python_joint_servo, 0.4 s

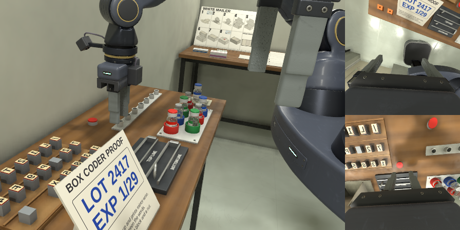R joints -25 59 -5 73 -17 57 46, 545 -10 90, 0 0 -100, -23 -97 0, 35. L joints -19 -6 -19 113 -23 74 7, 329 293 282, 0 0 -100, 0 -100 0, 110. Torso joints 530. Camera 425 597 353, 0 -92 -38, -100 -4 9
right.servo_j([-0.429, 1.030, -0.092, 1.279, -0.297, 0.991, 0.795])
right.gripper.move(0.035)
left.servo_j([-0.334, -0.097, -0.334, 1.969, -0.400, 1.287, 0.119])
left.gripper.move(0.110)
torso.move(0.530)

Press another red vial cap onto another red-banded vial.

right.servo_j([-0.409, 1.141, -0.100, 1.233, -0.302, 0.917, 0.799])
